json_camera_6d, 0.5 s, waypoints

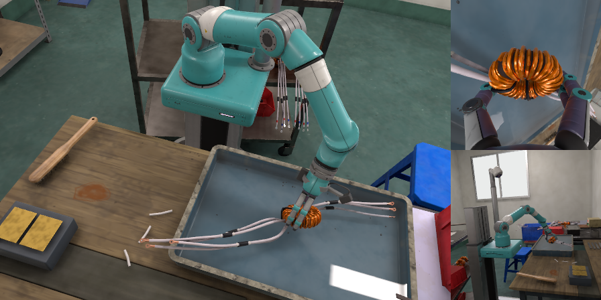R 183 161 886, -33 84 42, -43 27 -86, 85, tips 0 -50 123, 10 51 124, -10 47 124. Camera 839, 8 -64 -76
{"arm": {"position": [0.183, 0.161, 0.886], "rotation": [0.842, 0.466, -0.272, -0.426, 0.266, -0.865], "gripper": 0.085, "thumb": [0.000, -0.050, 0.123], "index": [0.010, 0.051, 0.124], "middle": [-0.010, 0.047, 0.124]}}

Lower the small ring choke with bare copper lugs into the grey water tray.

{"arm": {"position": [0.179, 0.180, 0.910], "rotation": [0.843, 0.465, -0.270, -0.422, 0.262, -0.868], "gripper": 0.070, "thumb": [0.000, -0.008, 0.117], "index": [0.010, 0.016, 0.122], "middle": [-0.010, 0.015, 0.121]}}
